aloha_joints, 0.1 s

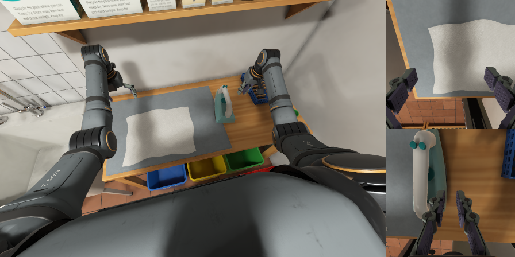R joints 30 28 72 31 -93 -4, 590 -403 181, 19 8 -98, -6 -99 -9, 20. L joints 50 0 55 0 -104 0, 641 215 220, 0 0 -100, 0 -100 0, 106. Torso joints 911. Camera 119 -17 760, 46 -11 -88, -22 -97 0
[0.872, -0.001, 0.952, -0.001, -1.823, 0.000, 1.00, 0.528, 0.493, 1.253, 0.539, -1.629, -0.071, 0.19, 0.911]

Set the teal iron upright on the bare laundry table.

[0.876, 0.001, 0.944, 0.001, -1.819, -0.001, 1.00, 0.638, 0.347, 1.215, 0.317, -1.724, -0.013, 0.56, 0.911]
